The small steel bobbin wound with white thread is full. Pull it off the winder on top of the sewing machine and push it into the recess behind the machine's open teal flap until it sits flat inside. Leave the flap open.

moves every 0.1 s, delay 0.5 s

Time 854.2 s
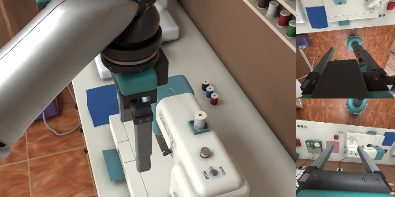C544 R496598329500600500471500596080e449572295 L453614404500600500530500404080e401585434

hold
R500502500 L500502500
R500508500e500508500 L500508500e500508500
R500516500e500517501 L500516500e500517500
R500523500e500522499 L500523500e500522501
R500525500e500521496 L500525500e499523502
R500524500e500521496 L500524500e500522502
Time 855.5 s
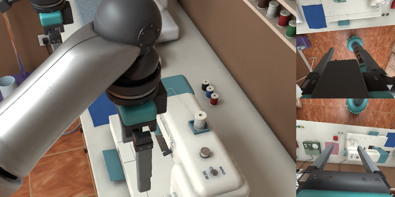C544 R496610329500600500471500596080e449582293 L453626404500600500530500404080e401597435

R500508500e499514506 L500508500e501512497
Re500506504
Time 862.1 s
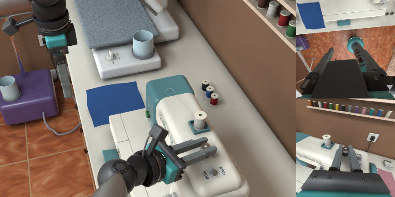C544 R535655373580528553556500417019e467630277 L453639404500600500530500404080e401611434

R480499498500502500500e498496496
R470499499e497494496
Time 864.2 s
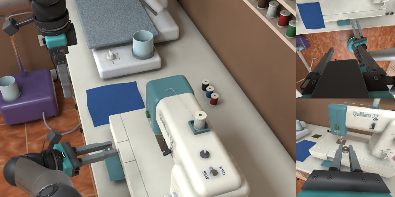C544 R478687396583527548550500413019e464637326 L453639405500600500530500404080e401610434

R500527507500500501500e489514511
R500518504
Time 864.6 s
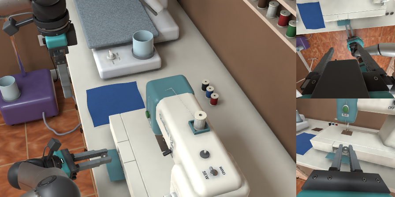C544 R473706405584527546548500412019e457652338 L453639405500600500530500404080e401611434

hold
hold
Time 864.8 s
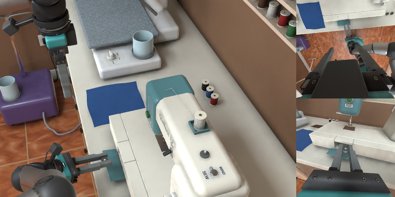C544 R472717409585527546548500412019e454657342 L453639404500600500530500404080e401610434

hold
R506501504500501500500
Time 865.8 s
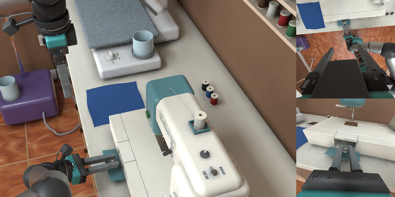C544 R477723413585528544546500411019e452662344 L453639405500600500530500404080e401610434

R504503502
R502503500
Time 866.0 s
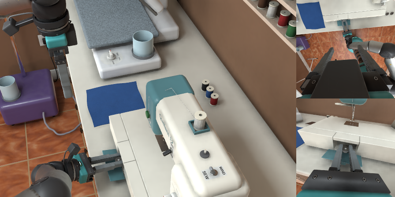C544 R481725416585527544546500411019e451662345 L453639404500600500530500404080e401611434

R501502500
hold
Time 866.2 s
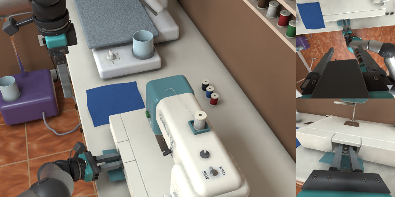C544 R485726418585528544546500411019e450663345 L453639404500600500530500404080e401611434

R500503499
hold
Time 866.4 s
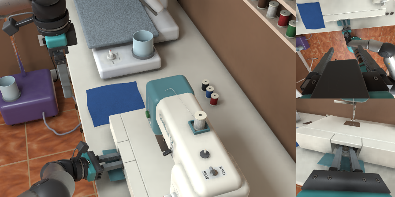C544 R486727419585528544546500411019e450664345 L453639405500600500530500404080e401611434

R500503499499500501500
hold
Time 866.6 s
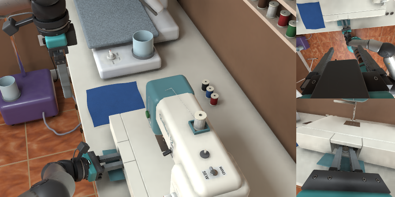C544 R487727419585527544546500411019e450665345 L453639404500600500530500404080e401611434

hold
R500502500500500501514
R499501499500500501512
R495500497
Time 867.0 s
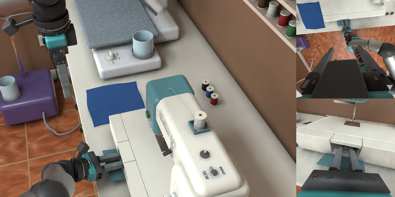C544 R487727419585527545546500411019e450665345 L453639404500600500530500404080e401611434

R489498494
R481495491e500492502
R474492487
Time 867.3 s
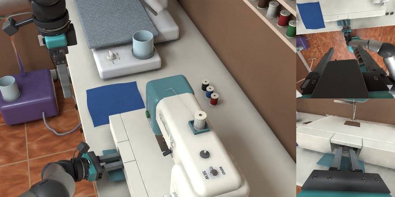C544 R487727419585527544546500411019e450665345 L453639404500600500530500404080e401611434

R469492484
R468491482500501500540
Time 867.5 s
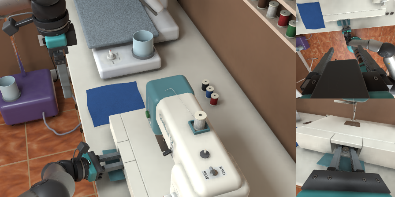C544 R487727419585527545546500411029e450665345 L453639404500600500530500404080e401611434

R471491484500501500540
R475492488500500499536
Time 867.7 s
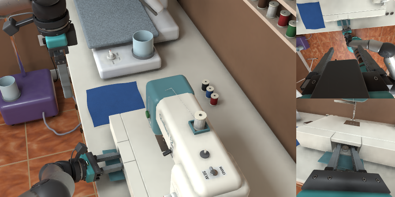C544 R484727417585528545546500411031e451664344 L453639405500600500530500404080e401611434

R483495492
R490497495
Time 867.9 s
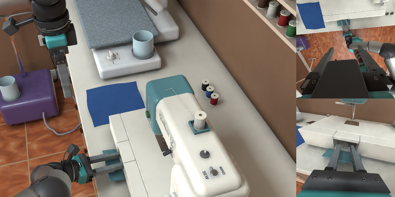C544 R479725415585528545547500412031e451662345 L453639404500600500530500404080e401610434

R495499498
hold
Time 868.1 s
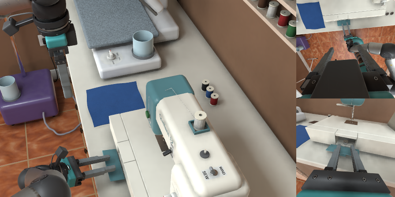C544 R472723411585528544546500411036e451661345 L453639404500600500530500404080e401610434

R500500500
hold
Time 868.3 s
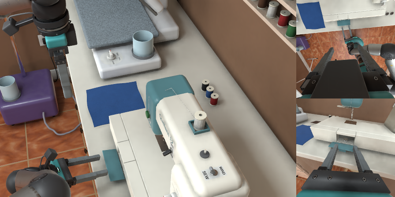C544 R467722408585528544546500411050e451660345 L453639404500600500530500404080e401610434

hold
hold
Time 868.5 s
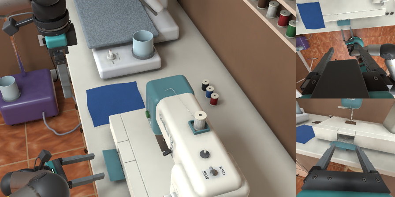C544 R464721407585527545546500411068e450660345 L453639404500600500530500404080e401610434

hold
hold
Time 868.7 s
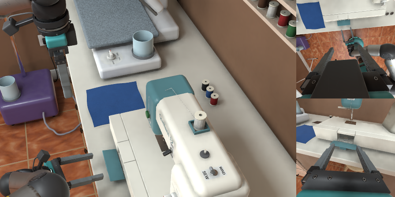C544 R463720407585527544546500411072e450660346 L453639404500600500530500404080e401610434

hold
hold
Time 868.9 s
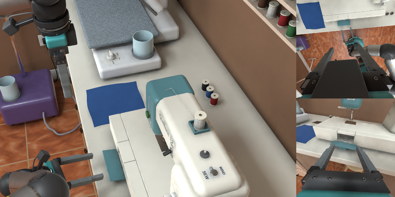C544 R463720406585527544546500411072e450660346 L453639404500600500530500404080e401610434

hold
hold
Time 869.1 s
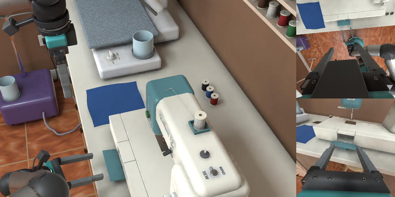C544 R463720406585527544546500411072e450660346 L453639404500600500530500404080e401610434

hold
hold
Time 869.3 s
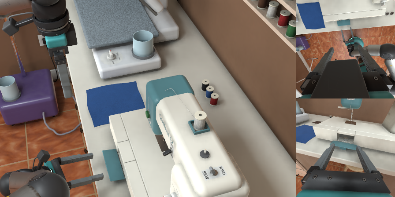C544 R463720406585527544546500411072e450660346 L453639404500600500530500404080e401610434

done
